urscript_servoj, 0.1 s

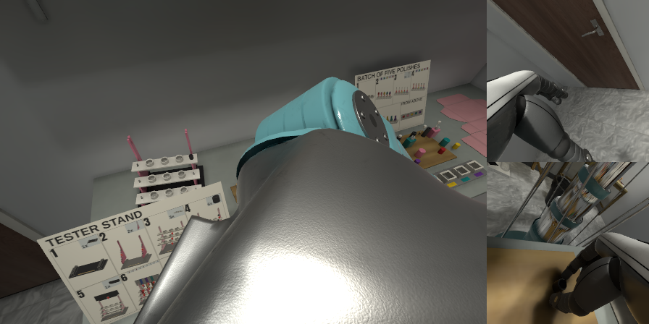R joints -47 24 20 93 76 -71 -123, 35 -360 25, 0 0 -100, 9 100 0, 14, tips 15 26 125, 16 67 126, 6 44 74. L joints 75 43 -36 119 61 -115 51, 443 235 552, 0 0 -100, -100 0 0, 96, tips 15 12 123, 21 -106 124, 4 -106 125. Torso joints 497. Base. Head -71 50. Camera 47 -73 750, 21 -61 -76, -95 -32 0
servoj([-0.8186, 0.4241, 0.3502, 1.6316, 1.3348, -1.2414, -2.1441]) # right
rq_move(217) # right
set_thumb([0.015, 0.026, 0.125]) # right
set_index([0.016, 0.067, 0.126]) # right
set_middle([0.006, 0.044, 0.074]) # right
servoj([1.3021, 0.7551, -0.6200, 2.0796, 1.0683, -2.0099, 0.8914]) # left
rq_move(0) # left
set_thumb([0.015, 0.012, 0.123]) # left
set_index([0.021, -0.106, 0.124]) # left
set_middle([0.004, -0.106, 0.125]) # left
set_torso([0.497])
set_base([0.000, 0.000, 0.0000])
set_head([-1.2399, 0.8645])

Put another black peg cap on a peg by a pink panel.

servoj([-0.8227, 0.4214, 0.3498, 1.6351, 1.3331, -1.2392, -2.1442]) # right
rq_move(239) # right
set_thumb([0.015, 0.032, 0.125]) # right
set_index([0.016, 0.061, 0.126]) # right
set_base([0.000, 0.000, -0.0001])
